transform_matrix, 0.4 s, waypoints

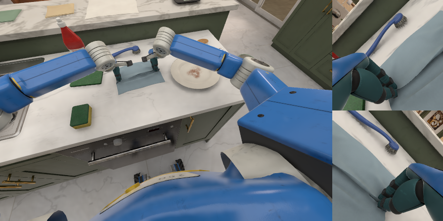R 661 -133 16, 0 0 -100, 100 6 0, 0, tips 15 38 125, 21 48 125, 5 48 125. L 647 62 15, 0 0 -100, -100 -7 0, 0, tips 15 -39 125, 22 -49 125, 8 -50 125. Base. Camera 127 -21 472, 49 -16 -86, -31 -95 0
right matrix: -0.061 0.998 -0.002 0.661 0.998 0.061 0.003 -0.133 0.004 -0.002 -1.000 0.016; gripper: 0.000; thumb: 0.015 0.038 0.125; index: 0.021 0.048 0.125; middle: 0.005 0.048 0.125
left matrix: 0.067 -0.998 -0.001 0.647 -0.998 -0.067 -0.002 0.062 0.002 0.001 -1.000 0.015; gripper: 0.000; thumb: 0.015 -0.039 0.125; index: 0.022 -0.049 0.125; middle: 0.008 -0.050 0.125
base: 0.000 0.000 0.000

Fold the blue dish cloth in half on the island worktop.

right matrix: -0.052 0.988 -0.146 0.666 0.999 0.051 -0.012 -0.134 -0.005 -0.146 -0.989 0.049; thumb: 0.020 0.076 0.105; index: 0.018 0.023 0.111; middle: 0.005 0.036 0.118
left matrix: 0.058 -0.988 -0.145 0.651 -0.998 -0.058 -0.001 0.063 -0.007 0.144 -0.989 0.049; thumb: 0.020 -0.077 0.105; index: 0.018 -0.025 0.112; middle: 0.005 -0.039 0.119
